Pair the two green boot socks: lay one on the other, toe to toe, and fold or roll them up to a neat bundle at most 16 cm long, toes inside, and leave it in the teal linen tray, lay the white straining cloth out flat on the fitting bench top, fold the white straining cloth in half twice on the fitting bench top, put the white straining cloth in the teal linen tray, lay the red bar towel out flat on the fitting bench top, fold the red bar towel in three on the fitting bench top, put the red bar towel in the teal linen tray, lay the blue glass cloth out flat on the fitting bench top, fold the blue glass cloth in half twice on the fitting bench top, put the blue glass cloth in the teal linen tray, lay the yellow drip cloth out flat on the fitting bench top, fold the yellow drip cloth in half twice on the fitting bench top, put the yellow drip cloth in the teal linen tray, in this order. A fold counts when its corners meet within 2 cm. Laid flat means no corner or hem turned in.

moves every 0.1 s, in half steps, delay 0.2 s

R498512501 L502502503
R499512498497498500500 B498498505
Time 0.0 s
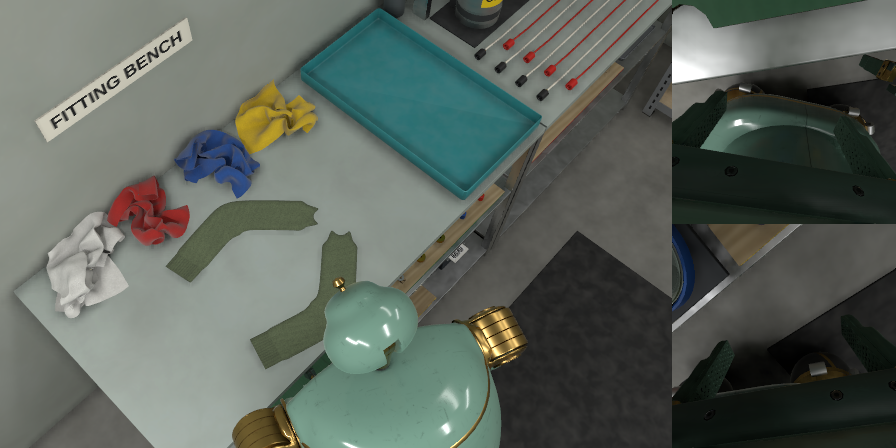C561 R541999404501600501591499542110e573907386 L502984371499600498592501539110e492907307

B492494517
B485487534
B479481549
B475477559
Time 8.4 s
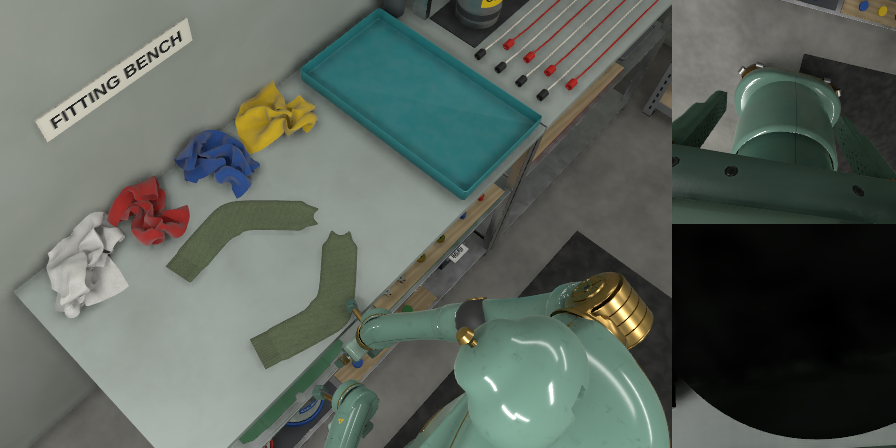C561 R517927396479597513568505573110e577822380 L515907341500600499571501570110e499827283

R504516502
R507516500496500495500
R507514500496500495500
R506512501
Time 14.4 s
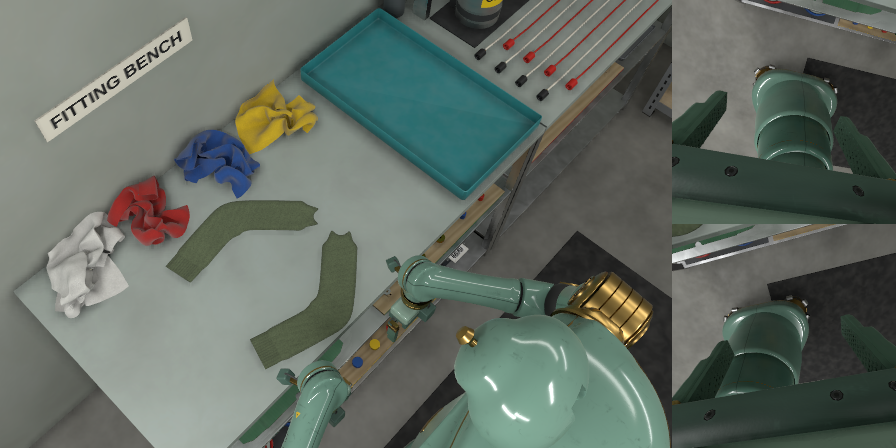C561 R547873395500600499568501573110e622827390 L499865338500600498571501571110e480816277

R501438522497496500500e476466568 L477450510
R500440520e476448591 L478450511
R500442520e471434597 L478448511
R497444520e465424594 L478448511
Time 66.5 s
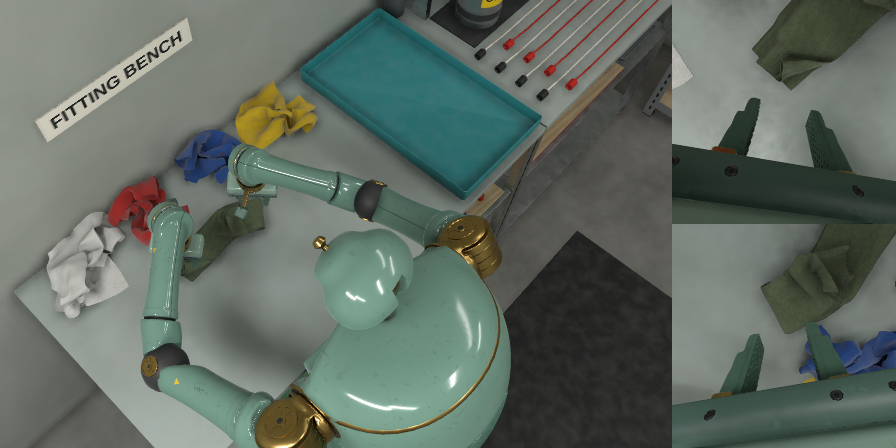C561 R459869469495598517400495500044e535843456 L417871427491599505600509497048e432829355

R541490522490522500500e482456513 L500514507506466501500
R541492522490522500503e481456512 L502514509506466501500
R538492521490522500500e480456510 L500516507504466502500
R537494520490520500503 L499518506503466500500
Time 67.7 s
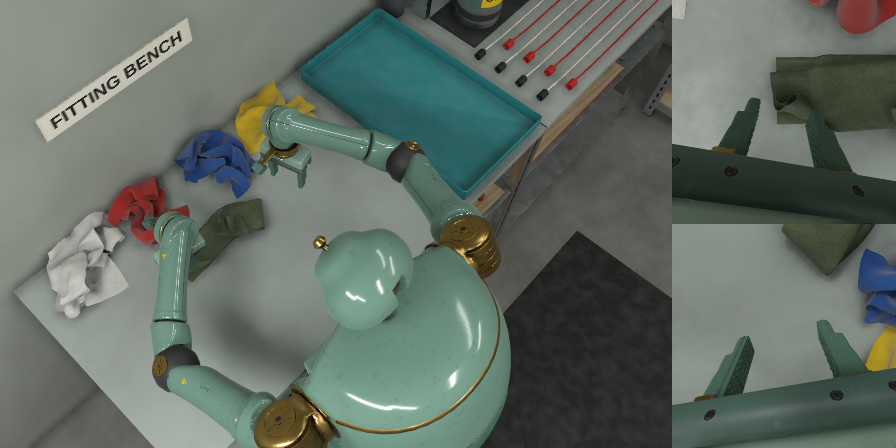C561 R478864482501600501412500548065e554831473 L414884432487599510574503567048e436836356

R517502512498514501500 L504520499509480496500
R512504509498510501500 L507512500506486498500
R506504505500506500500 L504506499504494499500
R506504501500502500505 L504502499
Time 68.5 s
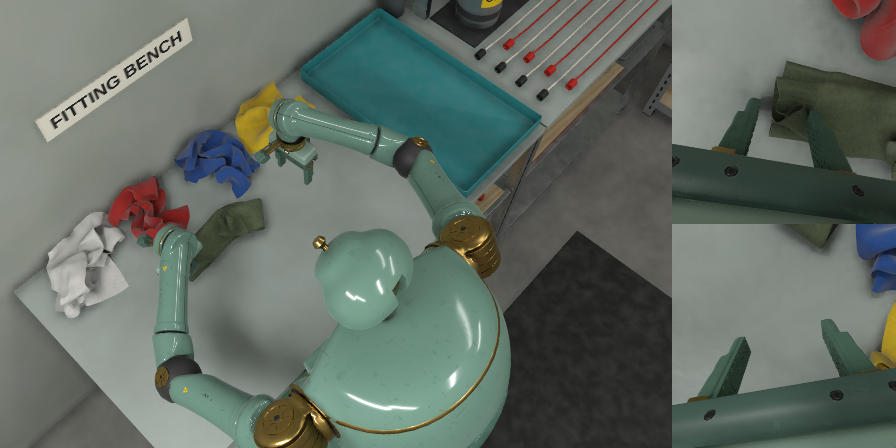C561 R482863486501600501421500561073e557830475 L414890432488598517558493581048e436840353

hold
hold
R504504499 L505502504
L505504506497498500500
L506504508
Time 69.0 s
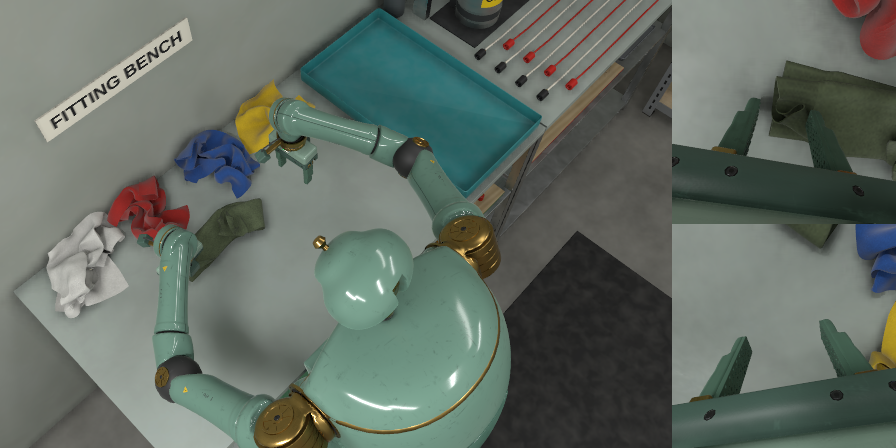C561 R482863486501600501421500561070e557830475 L414890432488598517558493581048e436840353

L506504508
hold
L506500501
hold
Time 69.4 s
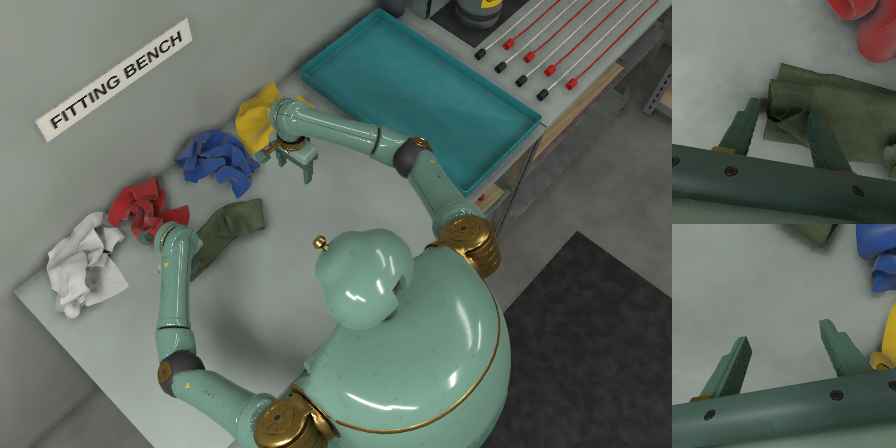C561 R482864486501600501421500561070e557830475 L414891434489598516557493582048e438840355

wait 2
L504502499
L504506499
L504506499
L504506499
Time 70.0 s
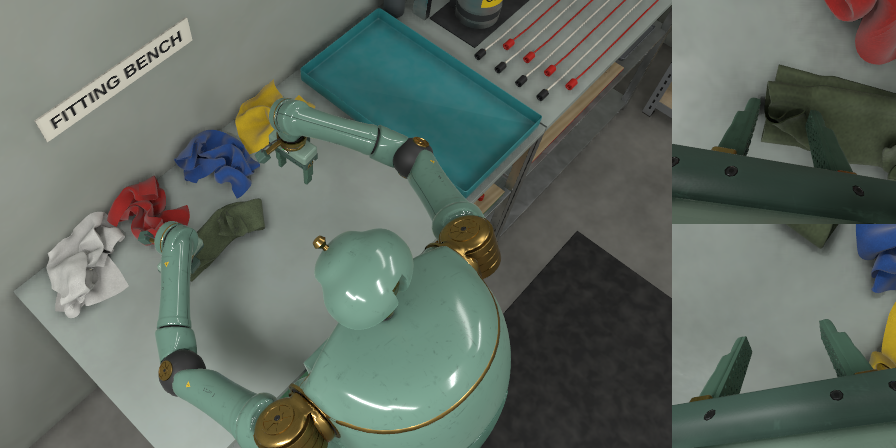C561 R482863486501600501421500561070e557830475 L414892435489598516557493582048e438840356

L504506499
L506506498
L506506498
hold
hold
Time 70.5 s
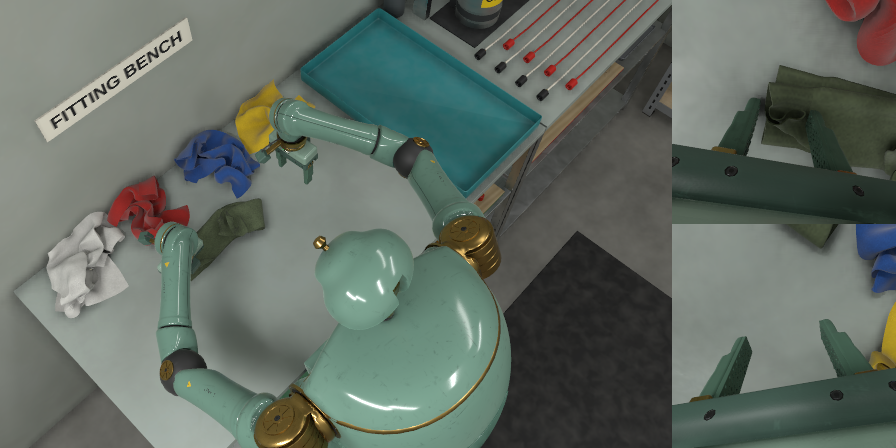C561 R482863486501600501421500561070e557830475 L413893435489598516558493582048e438840356

L506506498498500501496
hold
L506506501500500500496
L508506501
L508506501497500500495
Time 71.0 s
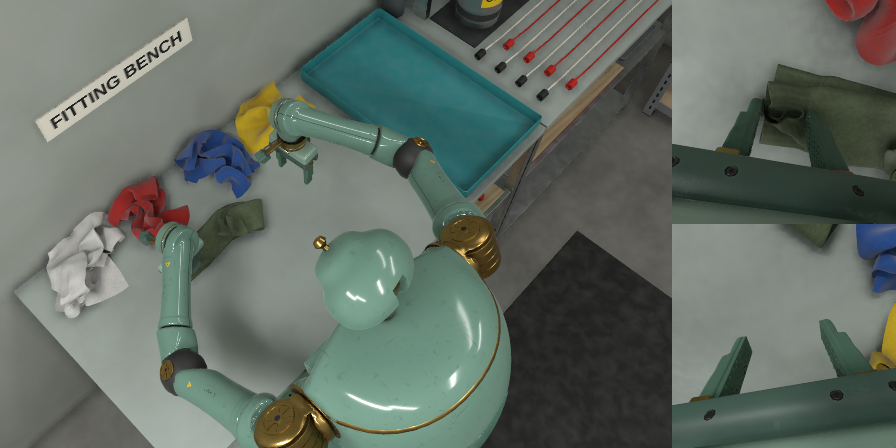C561 R482863486501600501421500561070e557830475 L414893435488598517558493581040e438840356

hold
L507506500498500501496
L508506501
L508506501498500501496
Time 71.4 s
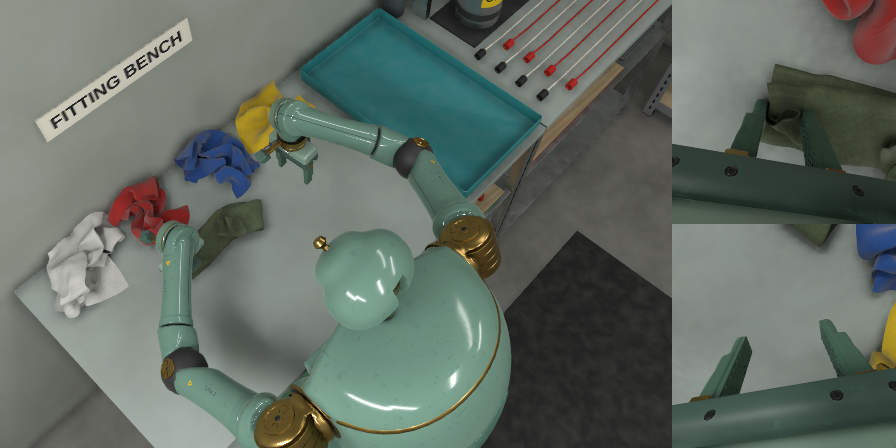C561 R482863486501600501421500561070e557830475 L414893436489598516558493581031e439840357

hold
L507506500497500500496
L507506502
L507506502500500500496
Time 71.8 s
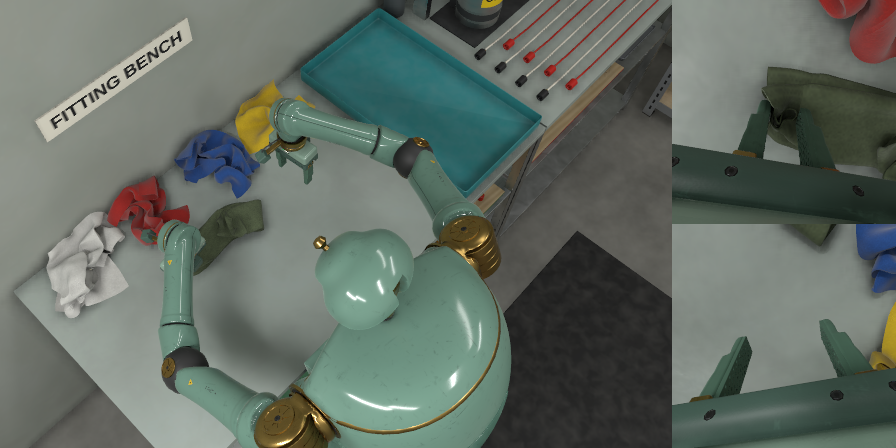C561 R482863486501600501421500561070e557830475 L415893437488598517558493581023e439840357

L508506501
L507506500498500501496
L508506501497500500500
L507508500497500500495
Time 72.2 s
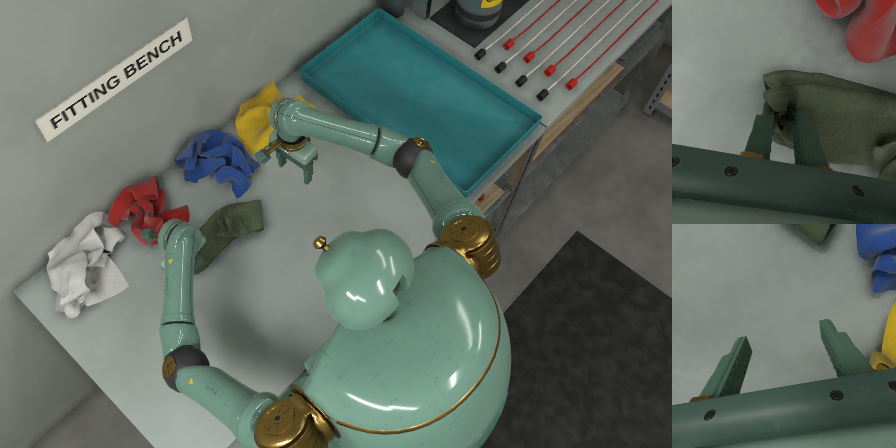C561 R482863486501600501421500561070e557830475 L415893437488598517558493581016e439840358

L508508501
L507506500500500500497
L508506501
L507506500497500500497
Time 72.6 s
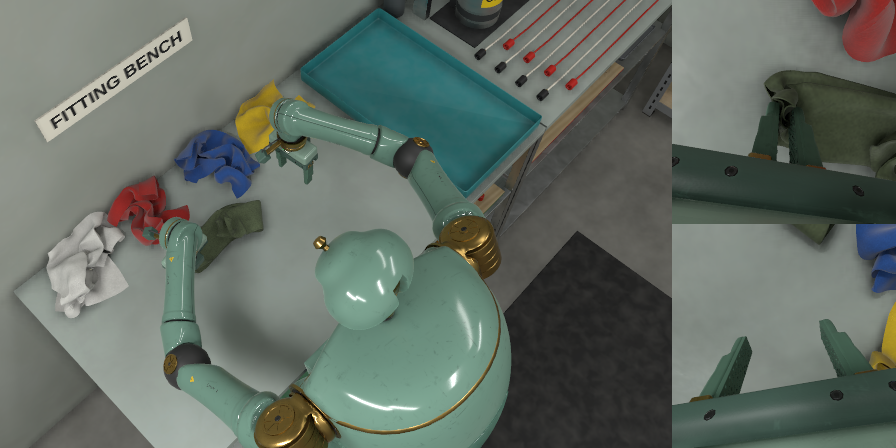C561 R482863486501600501421500561070e557830475 L415892438488598516558493581009e440839359

L508506501
L508508501
L508506501500498500500
hold
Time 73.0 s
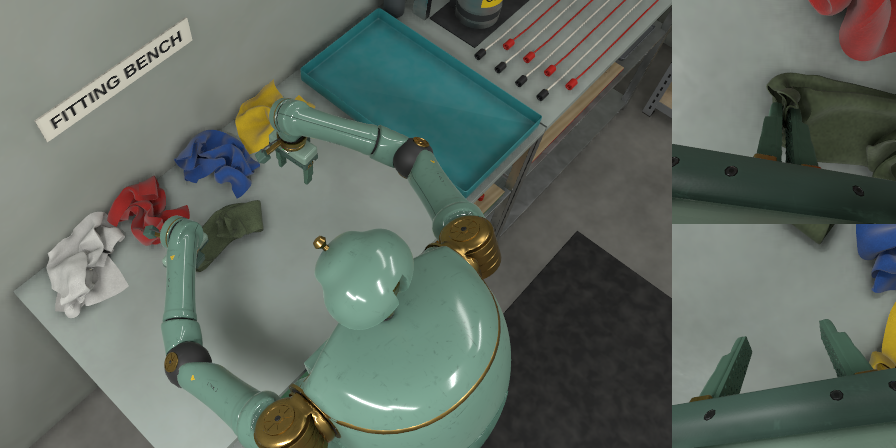C561 R482863486501600501421500561070e557830475 L416892439488598516558494581006e440839359

L507508500500500500490
hold
hold
L506506498
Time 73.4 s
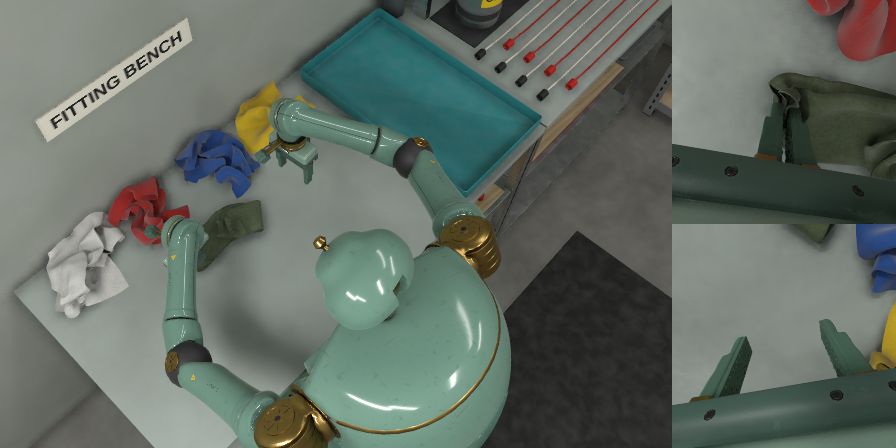C561 R482863486501600501421500561070e557830475 L416892439488598517558493582005e441839360

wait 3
R508504504500502500500 L508500497497502500500
R514502509 L509494498496502501500
R524500515498504501500 L510484503495502504500
R530496517498504501500 L512476503494504505500
R536496518498506501500 L514470505491506504500
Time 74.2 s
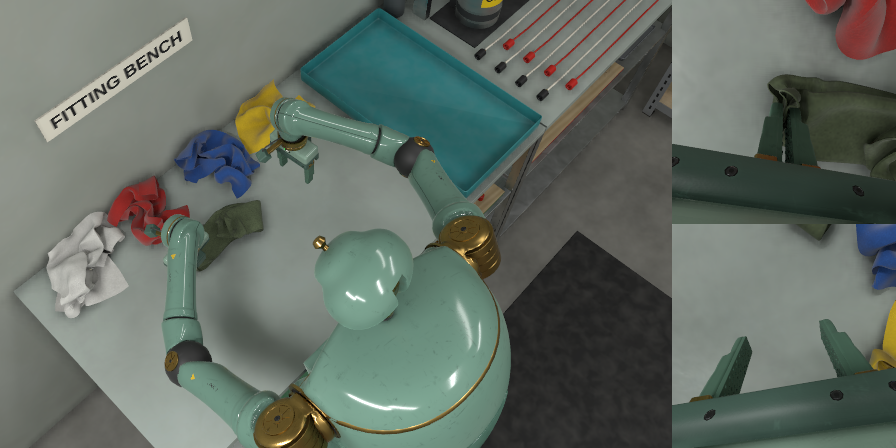C561 R483863487501600501422500562070e558830475 L416892439488598516558494581005e441839360

R537496520498506501500 L515468506491506504500
R537496522498506501500 L518468511494506505500
R535496524500506500500 L521466514498506504500
R532498523500506500500 L520468517500506503500
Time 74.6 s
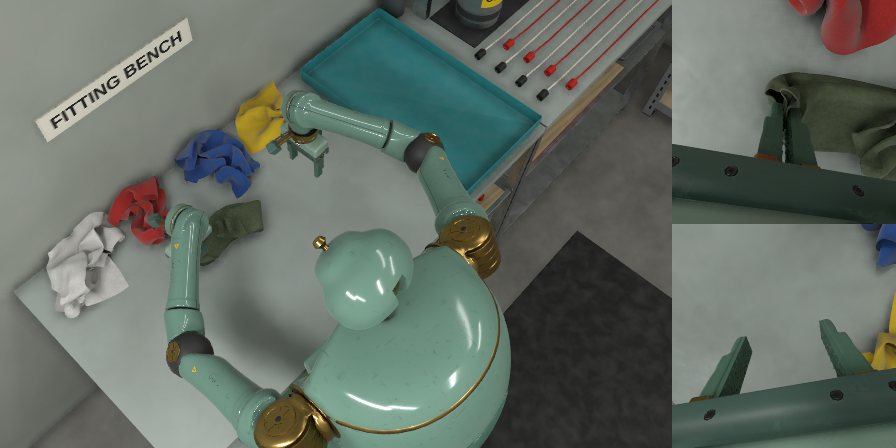C561 R489861490501600501424500565070e564829477 L418886441485598511561500579005e442835364

R531500524498506501500 L521468522500506503500
R532500523498506501500 L522472526500506503500
R534500522498506501500 L523474528502508503500
R534498519498508501500 L524476525501508504500
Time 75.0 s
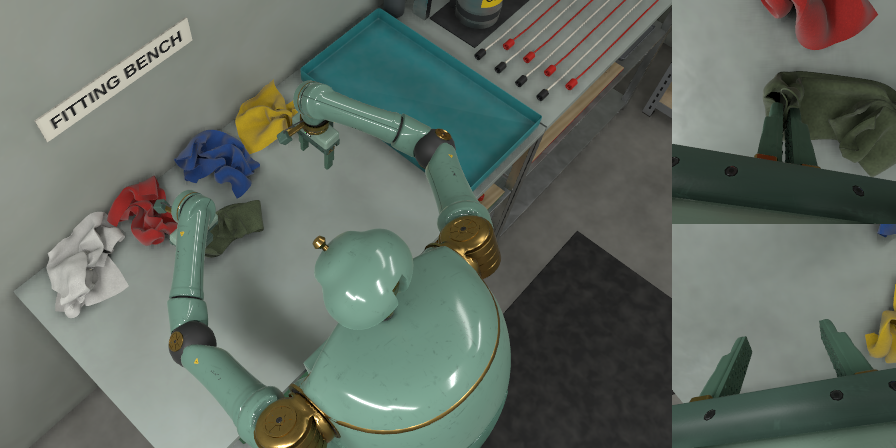C561 R496860496500600501427499568070e570827479 L421879445483598511565503576005e444832368

R535498516500508500500 L525480524499508506500
R536498515500510500500 L528482524499508508500
R536500515498510501500 L528486524499508508500
R535502514497508500500 L529488526499508508500
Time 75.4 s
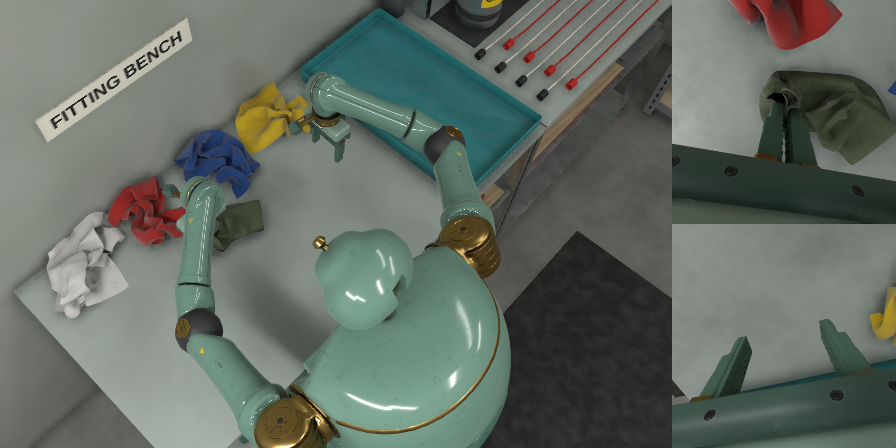C561 R502858500500600502431499572070e576825480 L425873451481597513569504573005e447828373

R532502513497508500500 L530488527499508508500
R530502513498510501500 L529490526499508508500
R526504511498508501500 L525494524498508507500
R520506507498506501500 L520498517498506507500
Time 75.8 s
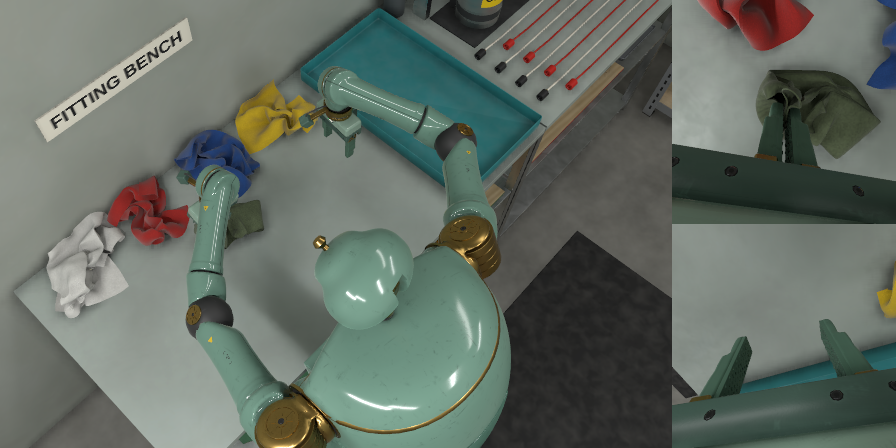C561 R509857503501600501436500577070e582824480 L431870457475596513572509569005e453825379

R515506506498504501500 L517500512499504506500
R510506503 L510502507
L506500501500502500500
hold
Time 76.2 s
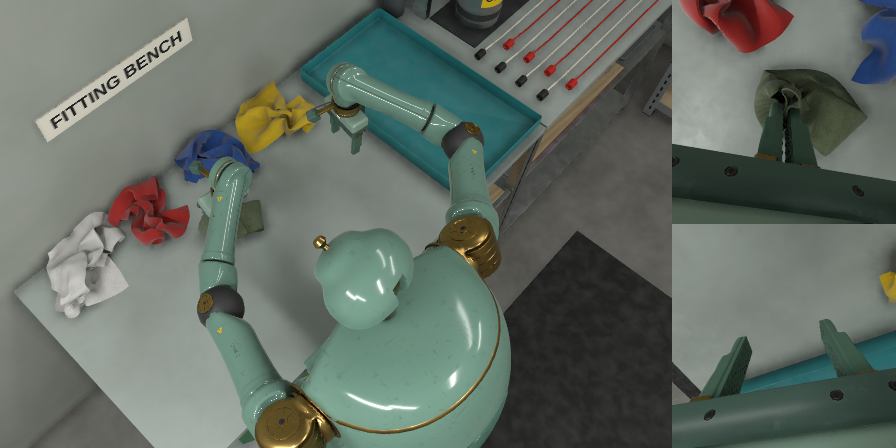C561 R513856505500600501439499580070e585823480 L435869461472595514575513565005e458823383

L503502498
hold
hold
R506510501
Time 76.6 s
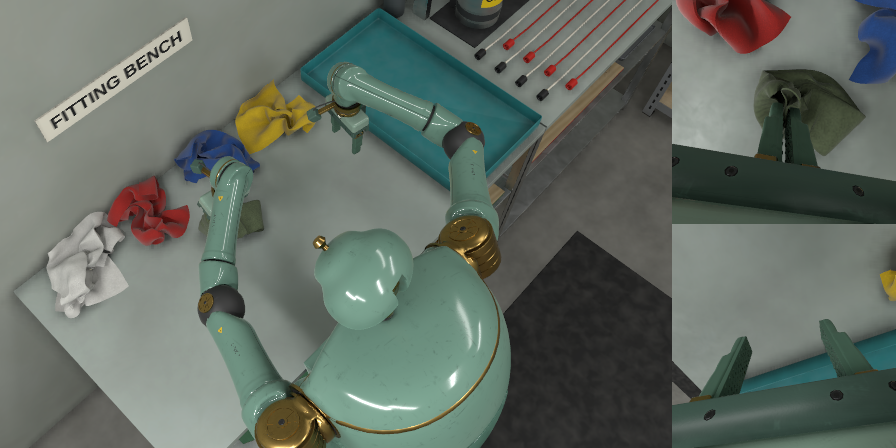C561 R513856505500600501440499580070e585823480 L435869461472595514575513565005e458823383

R506512501
hold
hold
hold
L510504503500502500500
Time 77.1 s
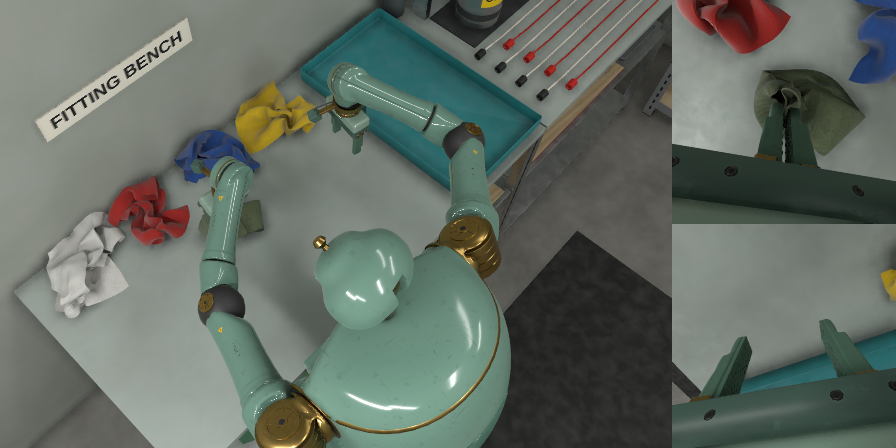C561 R513857505500600501440499580070e585823480 L435869461472595514575513565005e458823383

L516506508500504500500
L524508515502506499500
L528508517504506499500
L532510519504508499500
L531512522504510499500
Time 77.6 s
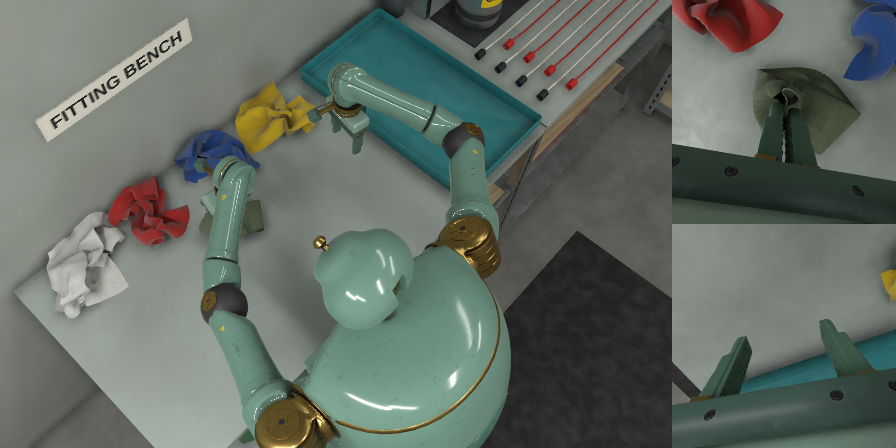C561 R513857505500600501440499580070e585823480 L437870463473595515577512563005e460823384

L532514523504510499500
L534516522506510501500
L532518519506508501500
L529520518504508499500
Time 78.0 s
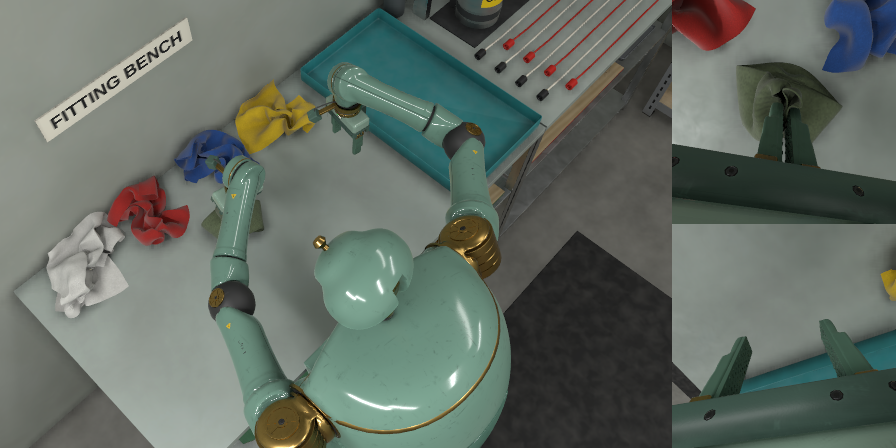C561 R513857505500600501440499580070e585823480 L443872468474594520581509559005e463823385

L525526516502508499500
L524528515501506502500
L524530515501506502500
L522530516
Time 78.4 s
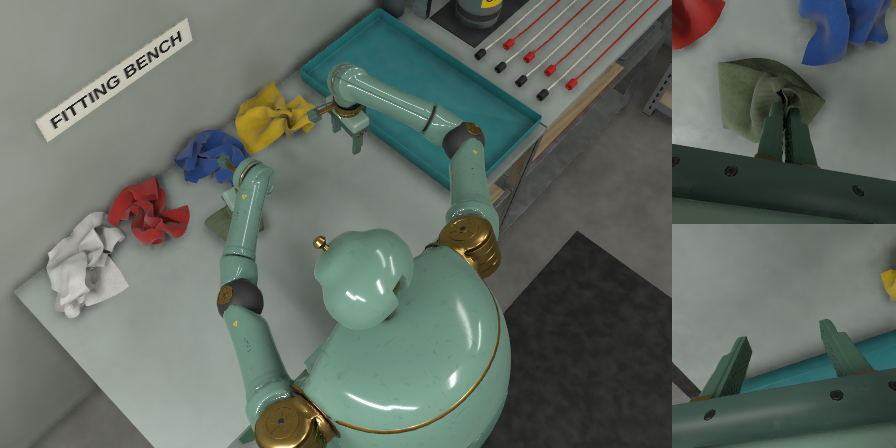C561 R513857505500600501440499580070e585823480 L449876472476594525584507554005e467825387

L520528513500504500500
L518526511501506502500
L514522509
L510518507
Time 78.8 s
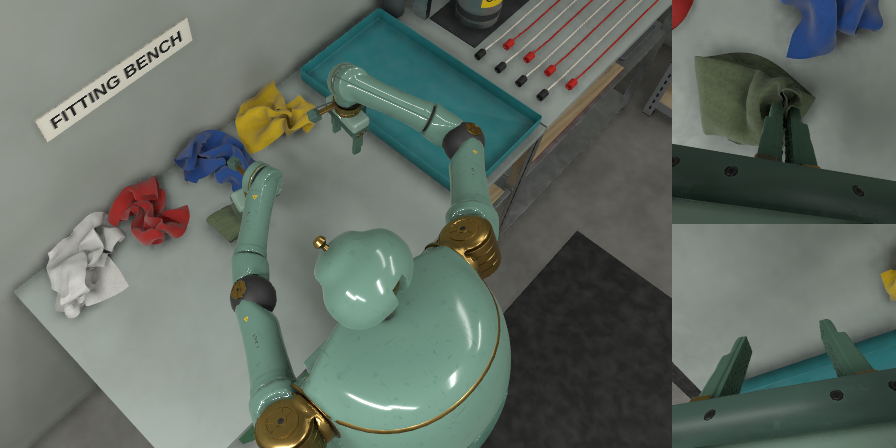C561 R513857505500600501440499580070e585823480 L453882474476594526585508551005e473825389

L508512507500502500500
hold
hold
hold
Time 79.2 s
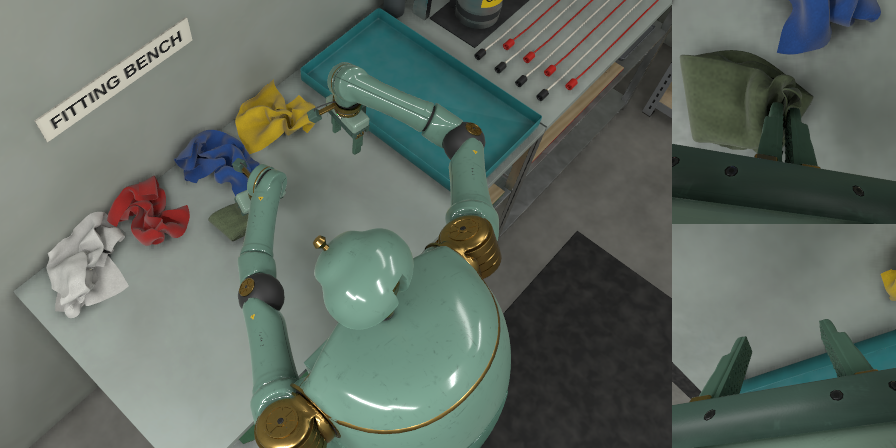C561 R513857505500600501440499580070e585823480 L454886475476593527586508550005e477825390

hold
hold
L506504505
L508504507
L517502510502502499500
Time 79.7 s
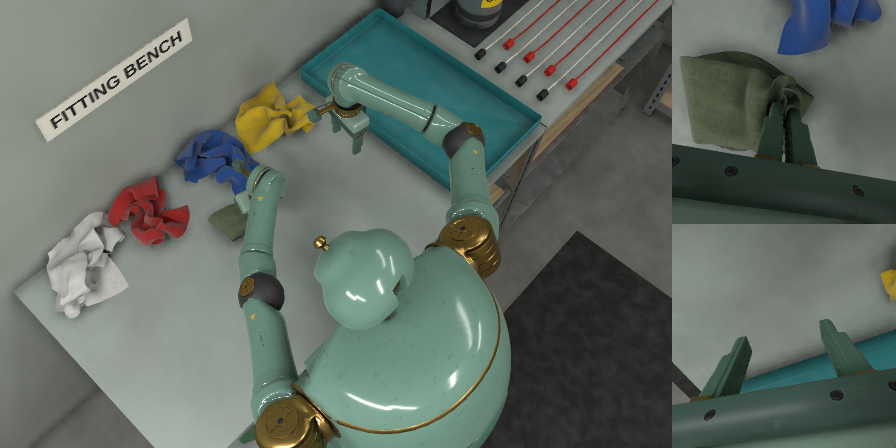C561 R513857505500600501440499580070e585823480 L454886476476593527586508550005e477825390

L528498511
hold
hold
hold
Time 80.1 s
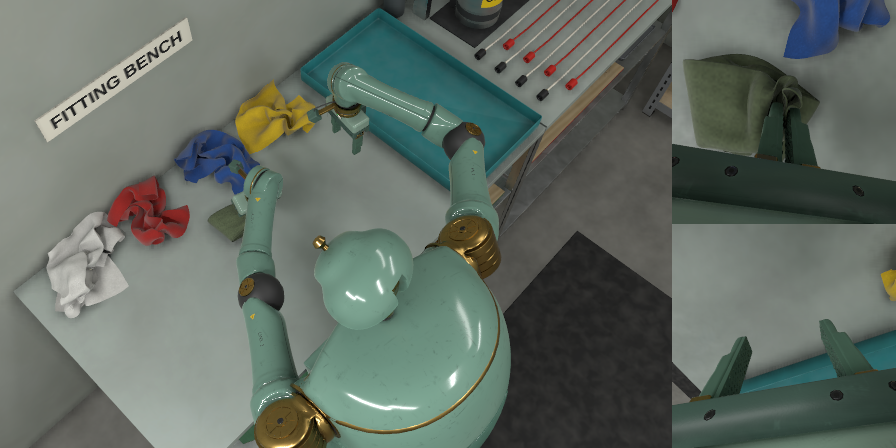C561 R513857505500600501440499580070e585823480 L452886475476593527586508551005e477825390

hold
L522502503500508497500
L527502500502512496500
L504508489500508497500
L503508488501510494500
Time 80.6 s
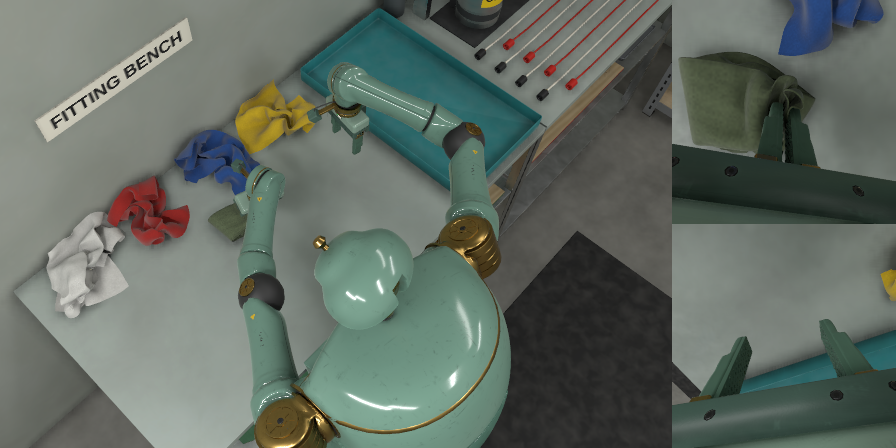C561 R513857505500600501440499580070e585823480 L456886476478593529588506548005e477825390

L508508487501510494500
L509506488502510496500e438520467
L507506492
hold
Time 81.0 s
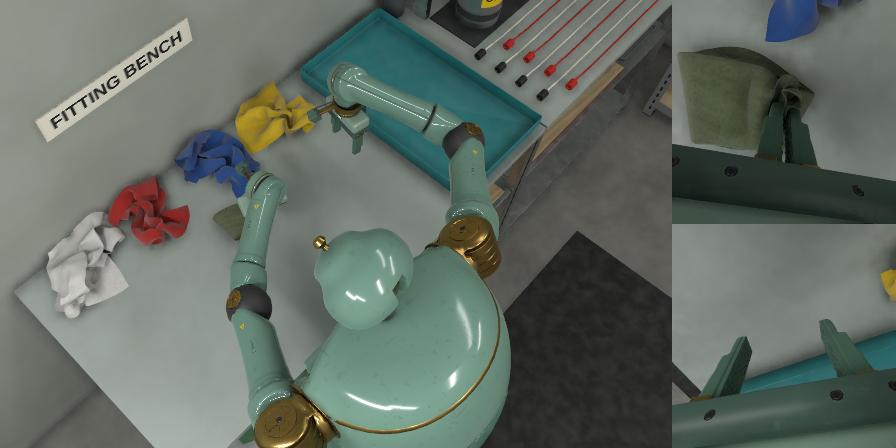C561 R513857505500600501440499580070e585823480 L457886474483593531591503542005e469831385

L503504500
hold
hold
hold
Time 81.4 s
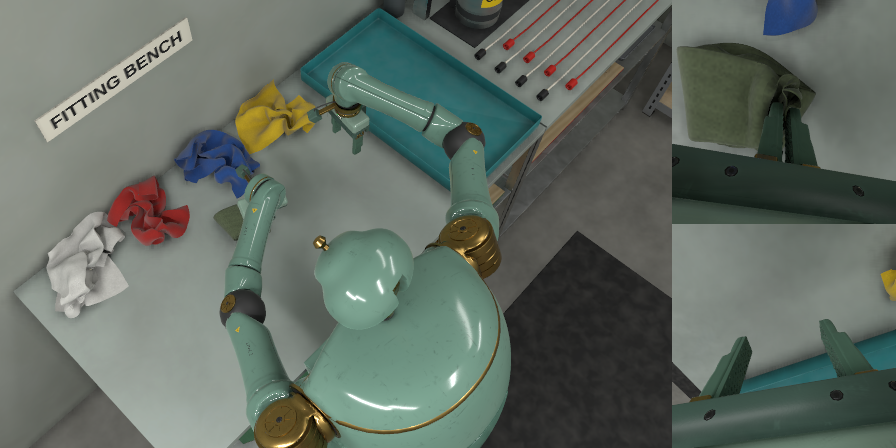C561 R513857505500600501440499580070e585823480 L458887473484593532592502540005e467832384

L502504499
L499504498
hold
L502502499
hold
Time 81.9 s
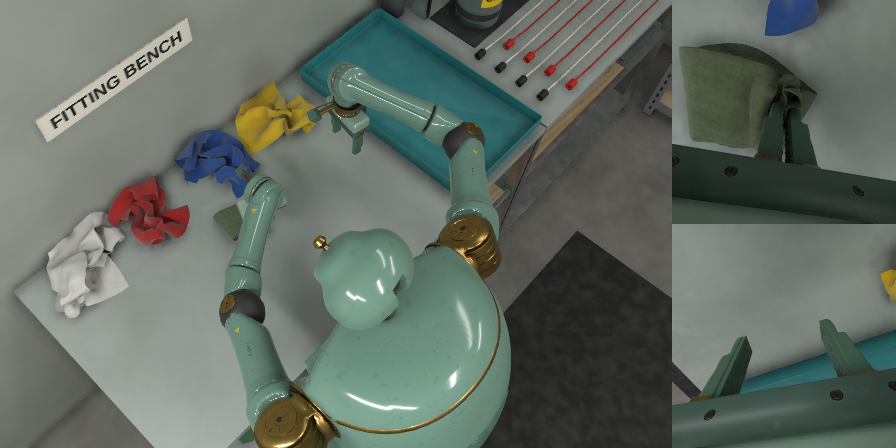C561 R513857505500600501440499580070e585823480 L458887473484593532592502540005e467832384

hold
L503504500499502498514
L501504502499502498512
L502504503498500501500
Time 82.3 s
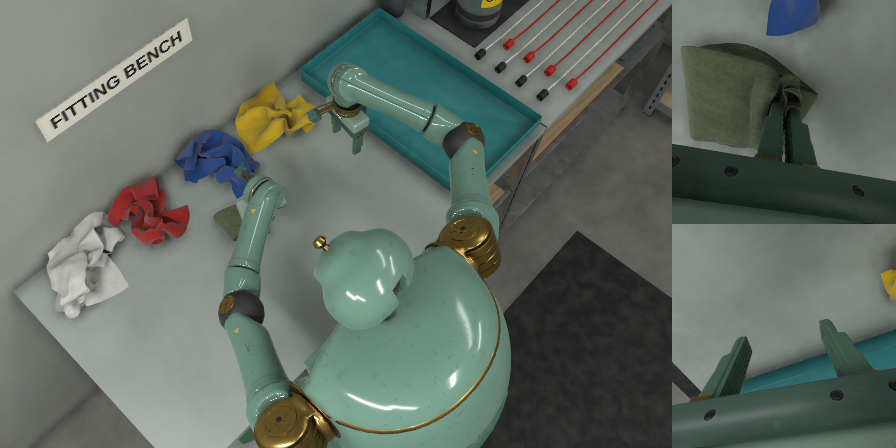C561 R513857505500600501440499580070e585823480 L457887472484593532592502540005e466832384

L502504503498500501509
hold
hold
L503504500500498500500
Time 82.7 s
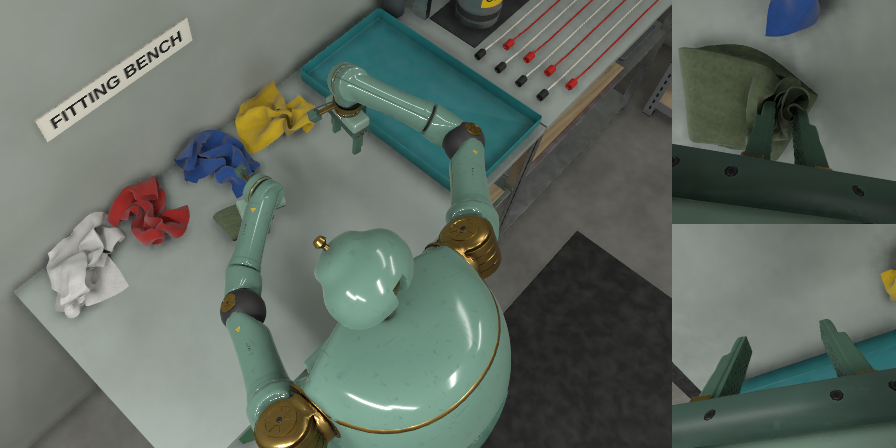C561 R513857505500600501440499580070e585823480 L457887473484594532592502539026e467831384

hold
L503504500
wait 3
L503500500
L503490498
